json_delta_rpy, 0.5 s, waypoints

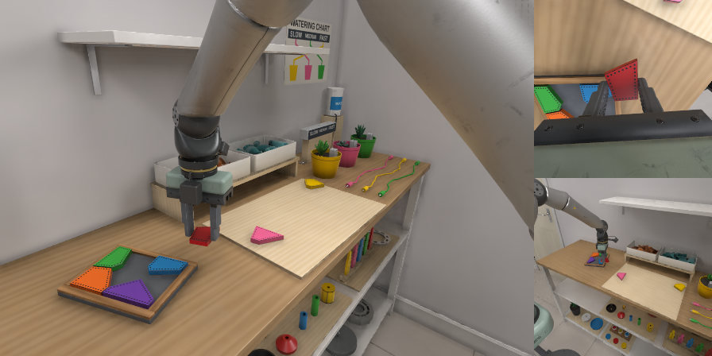R 594 -42 83, 0 0 -100, -91 -41 0, 42. Base. Camera 178 301 401, 57 -74 -36, -79 -62 3

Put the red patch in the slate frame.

{"arm": {"position": {"x": 38.5, "y": 33.6, "z": -1.4}, "rotation": {"roll": 0.1, "pitch": -0.1, "yaw": 33.4}, "grip": 0.36}}
